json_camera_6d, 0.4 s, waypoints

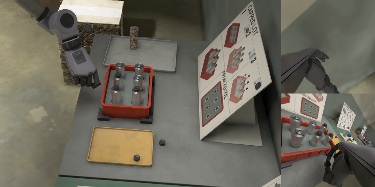R -174 -27 1288, -4 72 69, 60 57 -57, 6, tips 15 30 108, 22 59 109, 5 45 63, -12 43 56, -28 40 51. L 355 -609 1704, -4 73 69, -100 -8 3, 96, tips 15 12 123, 26 -105 124, 5 -106 125, -16 -106 122, -40 -102 103. Base. Camera 1751, 4 -73 -69
{"right": {"position": [-0.174, -0.027, 1.288], "rotation": [0.803, -0.388, 0.453, 0.595, 0.571, -0.565], "gripper": 0.006, "thumb": [0.015, 0.030, 0.108], "index": [0.022, 0.059, 0.109], "middle": [0.005, 0.045, 0.063], "ring": [-0.012, 0.043, 0.056], "little": [-0.028, 0.040, 0.051]}, "left": {"position": [0.355, -0.609, 1.704], "rotation": [-0.079, 0.683, -0.726, -0.996, -0.080, 0.033], "gripper": 0.096, "thumb": [0.015, 0.012, 0.123], "index": [0.026, -0.105, 0.124], "middle": [0.005, -0.106, 0.125], "ring": [-0.016, -0.106, 0.122], "little": [-0.040, -0.102, 0.103]}, "base": [0.000, 0.000, 0.000]}

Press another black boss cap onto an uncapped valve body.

{"right": {"position": [-0.136, -0.081, 1.266], "rotation": [0.377, -0.626, 0.682, 0.925, 0.289, -0.246], "gripper": 0.000, "thumb": [0.016, 0.037, 0.105], "index": [0.022, 0.053, 0.107], "middle": [0.005, 0.045, 0.063], "ring": [-0.012, 0.043, 0.056], "little": [-0.027, 0.040, 0.051]}, "left": {"position": [0.355, -0.609, 1.704], "rotation": [-0.079, 0.683, -0.726, -0.996, -0.080, 0.033], "gripper": 0.096, "thumb": [0.015, 0.012, 0.123], "index": [0.026, -0.105, 0.124], "middle": [0.005, -0.106, 0.125], "ring": [-0.016, -0.106, 0.122], "little": [-0.040, -0.102, 0.103]}, "base": [0.000, 0.000, 0.000]}
